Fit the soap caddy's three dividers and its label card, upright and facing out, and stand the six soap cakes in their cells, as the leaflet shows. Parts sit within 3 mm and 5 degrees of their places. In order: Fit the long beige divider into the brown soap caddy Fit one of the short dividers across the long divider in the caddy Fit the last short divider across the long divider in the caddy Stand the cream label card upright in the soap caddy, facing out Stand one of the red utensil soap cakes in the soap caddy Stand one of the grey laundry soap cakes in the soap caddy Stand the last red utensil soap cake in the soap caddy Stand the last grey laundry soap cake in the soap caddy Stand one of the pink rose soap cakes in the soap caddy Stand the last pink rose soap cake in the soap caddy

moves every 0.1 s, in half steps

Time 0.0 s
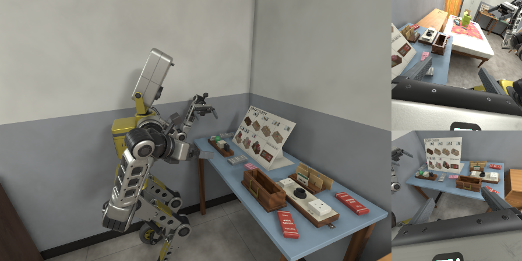C521 R498570385565546561571493430110e433610359 L513587515525534409404493472110e463630554

hold
B500500497
B500500489
B500500479
B500500468
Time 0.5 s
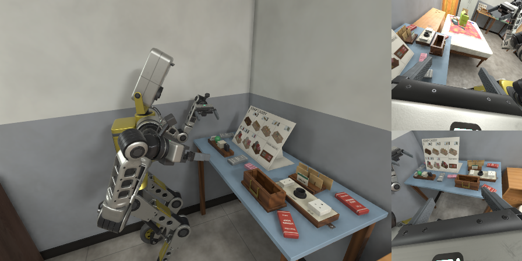C521 R494570382567546558568493427110e429610359 L515587511521534408403493476110e466630553

R498500498 L500500498 B500500458
B500500449
B500500441
B500500433
B500500428
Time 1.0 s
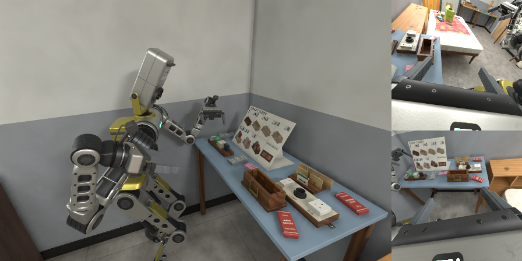C521 R473570368578546542551493414110e406610359 L521587490500534406400493497110e481630542

L500500498 B500500424
B500500421
R498500500 B500500420
B500500420
R500500500 B500500422
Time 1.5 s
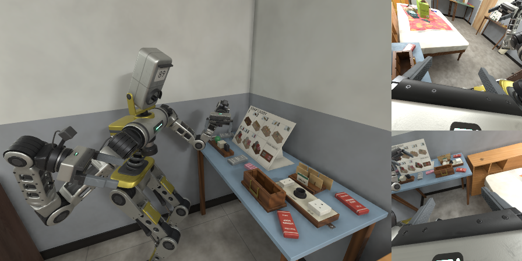C521 R439570358587546517523493403110e374610369 L521587459473534410404493526110e498630521

B500500425
B500500430
B500500436
B500500443
R502500500 L502500502 B500500451
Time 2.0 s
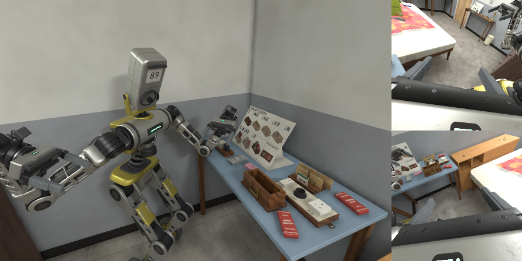C521 R411570357589546496499493400110e349610384 L515587435452534419413493549110e508630500

B500500460
B500500470
R502500500 B500500481
hold
R502500500 L500500502
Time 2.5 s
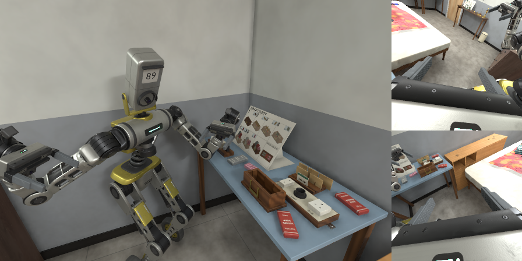C521 R402570358588546489491493401110e340610391 L512587428446534423417493555110e510630492

hold
hold
hold
L508506506498508494460e513494516
L517514517497520484460e529484535
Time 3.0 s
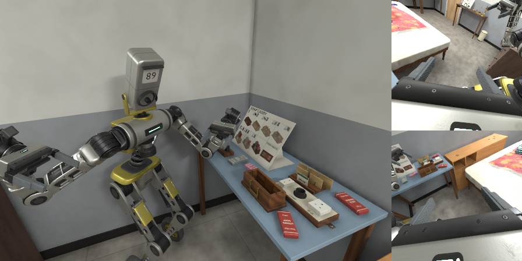C521 R402570358588546489491493401110e340610391 L513588430444535425419496559083e511630493

L533526529495538472460e548464552
L549536540493552462460e560444560
L558544548493560456465e564428562
L562546552492562452500e560416556
L566548552490564450500e554406554
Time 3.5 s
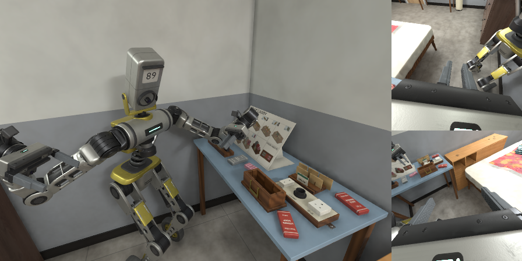C521 R402570358588546489491493401110e340610391 L527599441430556455462525589023e526614508

L568548552490566450500e548390552
L570548552492564450500e539386543
L574548552492564450500e525394529
L574550552492564450500e516416515
L574548550492566450500e508434510
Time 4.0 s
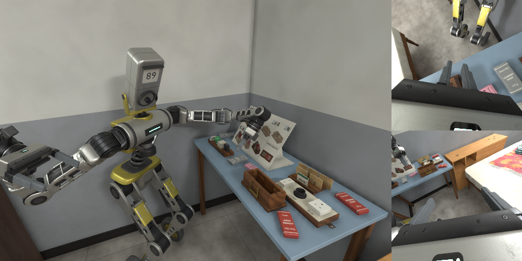C521 R402570358588546489491493401110e340610391 L546612455445583488532534588023e535587517

L576548548492566450500e503442516
L579546547492566450500e499456524
L579546547492566450500e497478530
L577544542492564452500
L569546538491558456500
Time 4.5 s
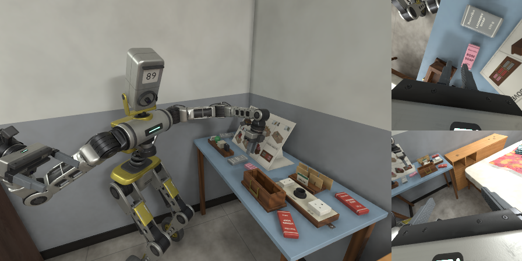C521 R402570358588546489491493401110e340610391 L567624467485599501586513549023e535578524

L557548530493548464500
L535544517497530478500
L516534507498514488500
L506520502
hold
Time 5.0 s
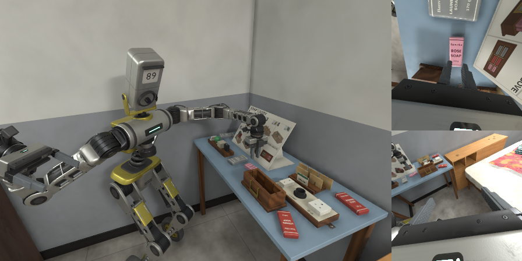C521 R402570358588546489491493401110e340610391 L574632470500600500595500531023e534582530

hold
hold
B503500501
B511500502
B522500504
B534500506
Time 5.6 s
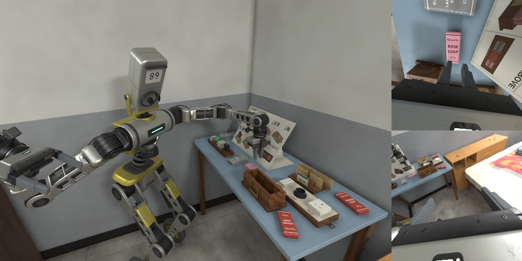C521 R408570354588546490492493401110e345610388 L579632468500600500595500532023e537582528

B545500508
B553501509
B559501510
L500502500 B564501511
B566500511
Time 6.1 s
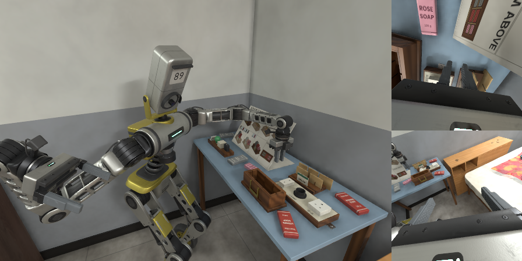C521 R439570338588546493496493400110e372610370 L606632458500600500593500536023e560582517

B565500511
B563501511
B558501511
B552501509
B543500507
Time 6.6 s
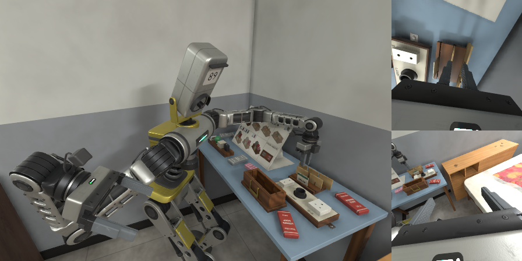C521 R471570322589546497500493400110e404610351 L633633449500600500592500539023e586582506

B533500506
B521500504
B510500502
hold
hold
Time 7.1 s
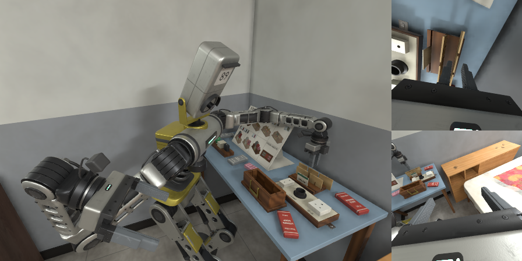C521 R479570318589546497501493400110e414610346 L640632446500600500592500540023e594582502

hold
hold
L500512500
L500524500
L500536500
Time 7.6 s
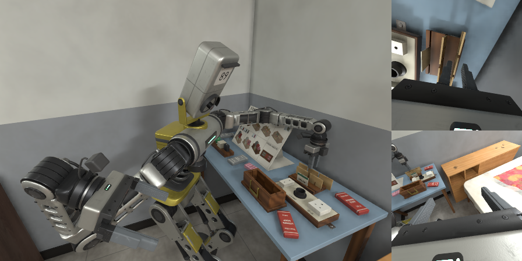C521 R479570318589546497501493400110e414610346 L640636447500600500592500540023e594583502

L500540500
L500534498
L500520500
L500508500
hold
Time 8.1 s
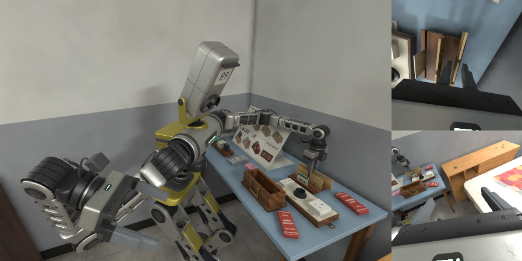C521 R479570318589546497501493400110e414610346 L640642446500600500592500540023e594586502

hold
L500500500500502500477
hold
hold
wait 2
L500494500
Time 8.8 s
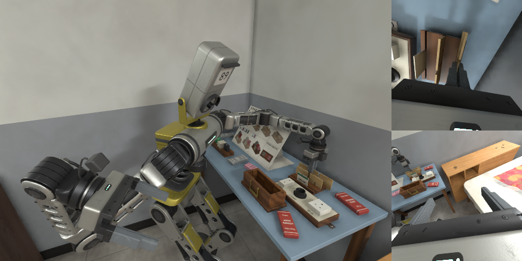C521 R479570318589546497501493400110e414610346 L640642446500600500592500539003e594586502

L500484500
L500462500
L498440498500502500500
L490424496500512500500
L478420491500528500500
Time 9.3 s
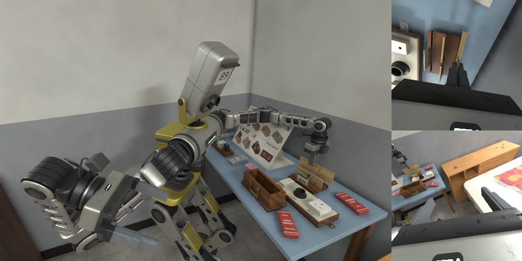C521 R479570318589546497501493400110e414610346 L639630446500600500593500536003e594582502

L464428487500548500500e500468506
L453440482500566500500
L445450478502576500500
L441458476502580502500
L441464476500580502500
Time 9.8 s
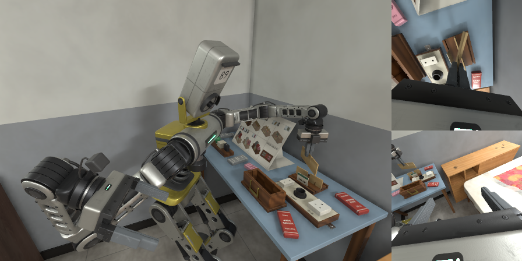C521 R479570318589546497501493400110e414610346 L626614441501600500597500477003e594576503

L441470478500580502500
L441472478500580500500e500484496
L441476476500580500500e500482496
L443482476500580502500e500480494
L443488478500580502500e500480494
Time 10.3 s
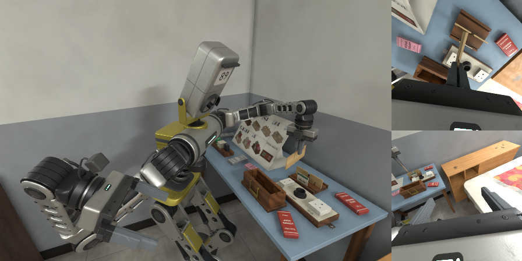C521 R479570318589546497501493400110e414610346 L610607435500600500555500417003e594572503

L441492478500580500500
L441496476500580500500
L441502476500580502500
L443506478500580502500
L443510478500580500500
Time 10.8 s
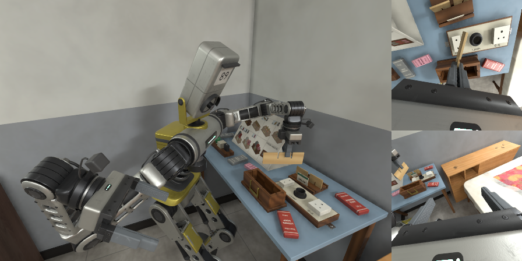C521 R479570318589546497501493400110e414610346 L594607429500600500483500401003e595571499

L441514476500580500500e507504474
L441518476500580500500e507504474
L443522478500580502500e507508472
L443530478500580502500e507514470
L445536478500574500500
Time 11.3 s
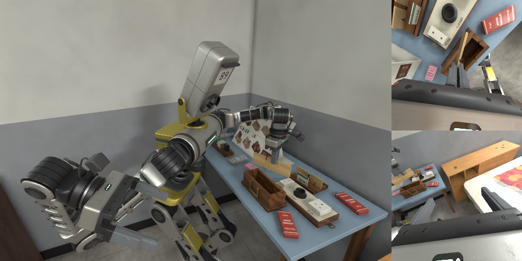C521 R479570318589546497501493400110e414610346 L578612423500600500420500439003e596573491

L457542483500560500500
L470544489500542502500
L484538493498522502500
L494528498
L500514500500500500500
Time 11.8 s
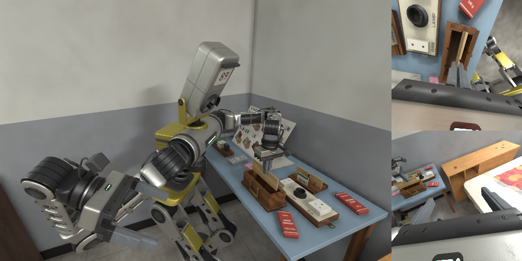C521 R479570318589546497501493400110e414610346 L571623420500600500405500469003e597579487

hold
L500500500
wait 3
L502502500500500500504
L502506502498500498500
L500512502
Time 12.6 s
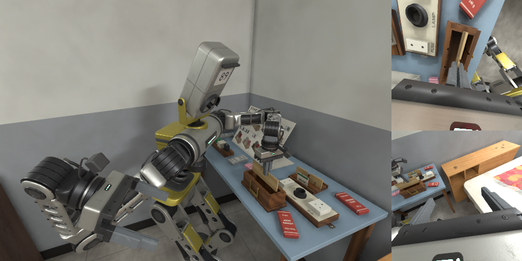C521 R479570318589546497501493400110e414610346 L572624421500600500405500469003e597580487

L500518500
L502526500
L500532500
L500540500
L500546500
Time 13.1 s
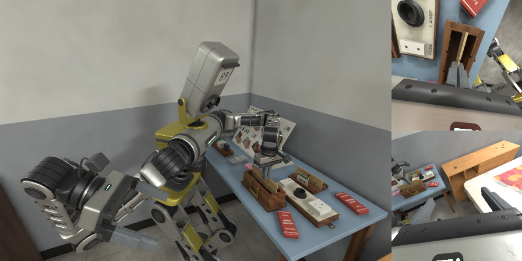C521 R479570318589546497501493400110e414610346 L572631421501600499405500469003e597584488

L500544500
L500538500
L500526500
L500516500
hold
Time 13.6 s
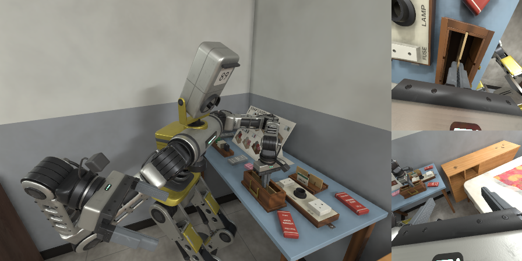C521 R479570318589546497501493400110e414610346 L572640421501600499405500469003e596588489

hold
hold
L500500500
hold
hold
hold
L500500500500500500520
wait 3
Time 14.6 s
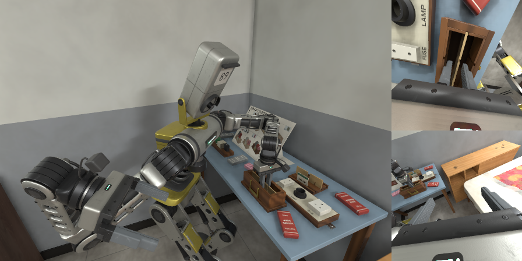C521 R479570318589546497501493400110e414610346 L572640421501600500405500469023e596588488

L500498500
L500492502
L502478502500498500500
L504462502500494500500
L510454504500482500500
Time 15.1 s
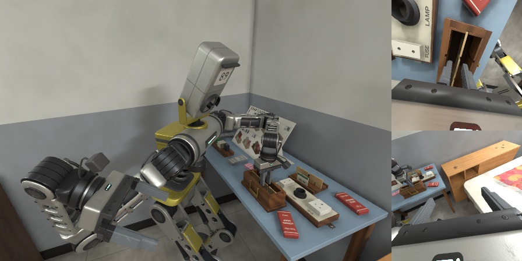C521 R479570318589546497501493400110e414610346 L572635421501600499406500467023e597586489

L524462511500462500500
L538474515500442500500
L545488517500428500500
L547496520500422500500
L549498520500420500500
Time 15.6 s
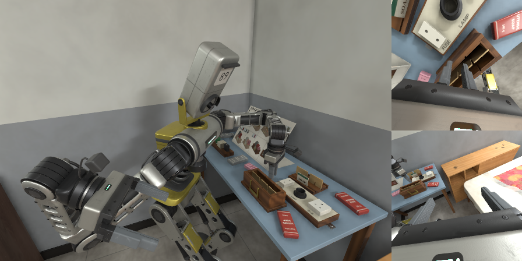C521 R479570318589546497501493400110e414610346 L582629425501600500436500423023e596584495

L551498522500420500500
L551498522500420500500e493490528
L551498520500420500500
L549496520500420500500
L549498522500418500500
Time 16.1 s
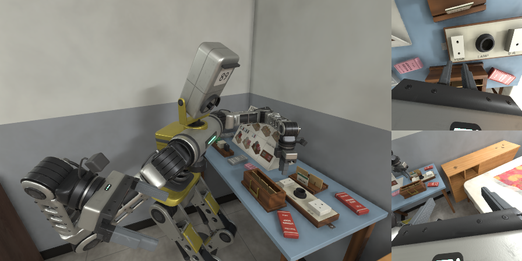C521 R479570318589546497501493400110e414610345 L595629430500600500506500400023e594582502

L549498522500418500500
L551498520500420500500
L551498520500420500500
L549498520500420500500
L549498522500420498500e496492512
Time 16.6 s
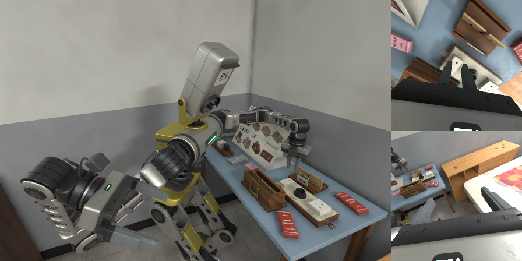C521 R479570318589546497501493400110e414610345 L609628436500600500573500432023e593583505

L549498522500420498500
L551496520500420500500
L551498520500418500500
L549498520500418500500
L547502520500424500500
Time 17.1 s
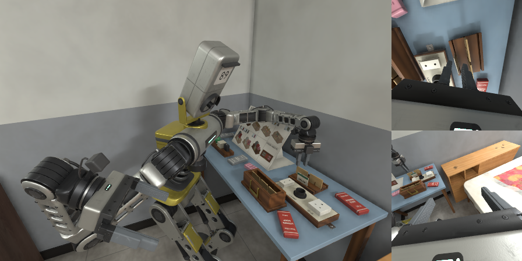C521 R479570318589546497501493400110e414610346 L623627441500600500600500501023e592582506

L541510517500434500500
L532518513500450500500
L518524507500470498500
L508524502500486498500
hold
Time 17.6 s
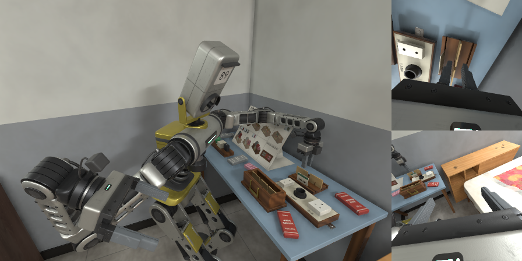C521 R479570318589546497501493400110e414610346 L630632444500600500592500539023e593584505

hold
L500500500
hold
L500504500
L500514500
L500526500e500500502
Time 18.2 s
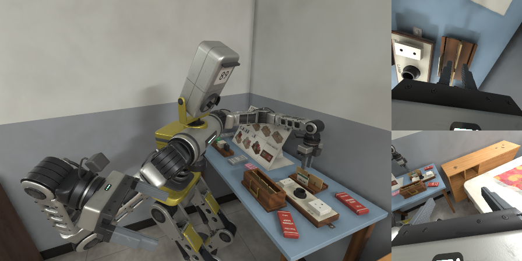C521 R479570318589546497501493400110e414610346 L630635444500600500592500539023e592585506

L500538498
L500538498
L500530498
L500516500
L500506500
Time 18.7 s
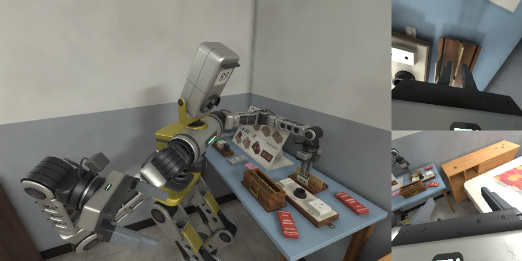C521 R479570318589546497501493400110e414610345 L630642444500600500592500539023e592586505

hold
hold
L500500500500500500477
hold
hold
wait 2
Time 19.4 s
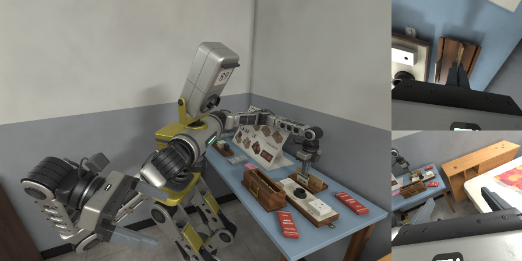C521 R479570318589546497501493400110e414610346 L630642444500600500592500539003e592587505

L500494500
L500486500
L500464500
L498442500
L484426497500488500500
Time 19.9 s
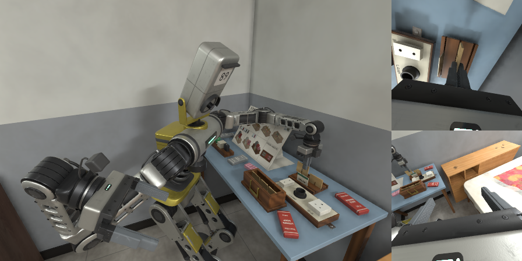C521 R479570318589546497501493400110e414610346 L629633444500600500591500541004e593584506

L464420493500474502500
L436428486500454500500
L411444479500434500500
L397458475500422502500e500482506
L391470474500418502500e500482500
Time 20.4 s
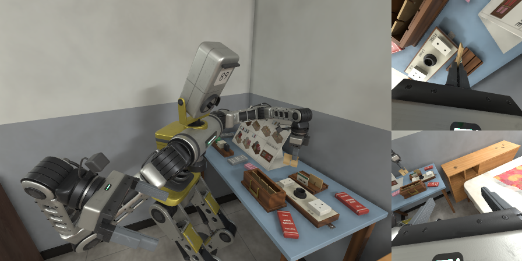C521 R479570318589546497501493400110e414610346 L608617439501600500557499582003e592579507

L389480474500418502500
L387490474498418502500
L389500472498418502500
L391510472500420502500
L409522479500432502500
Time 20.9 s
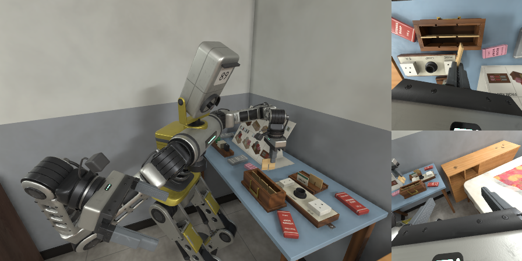C521 R479570318589546497501493400110e414610346 L579616433501600500487500599003e594577502

L432534484500450502500
L462536491500472502500
L484530495
L496518500498498500500e500500504
Le498496504
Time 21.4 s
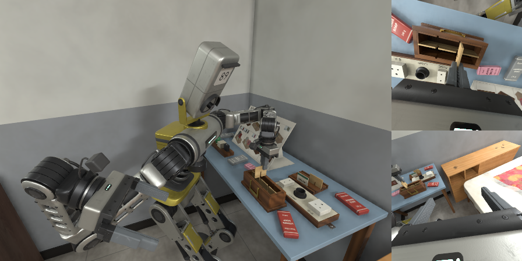C521 R479570318589546497501493400110e414610346 L572623431501600500470501595003e595579498

L500500500
hold
L500500500500500500504
L500502498502498502500
L500506498
L500510498
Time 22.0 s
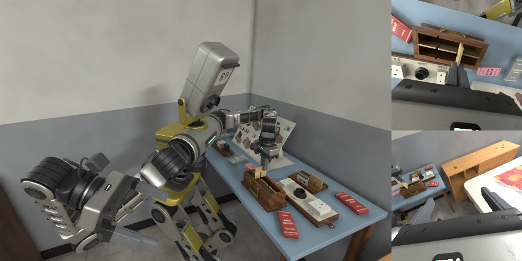C521 R479570318589546497501493400110e414610346 L572624431500600500469499595003e595579498

L500514498
L500524498
L500532500
L500538500
L500544500
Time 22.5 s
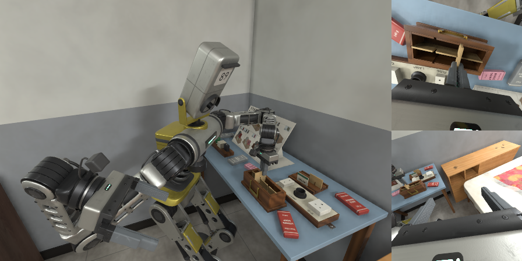C521 R479570318589546497501493400110e414610346 L572632431500600501469499595003e595582498

L500544500
L500538500
L500528500
L500518500
L500508500
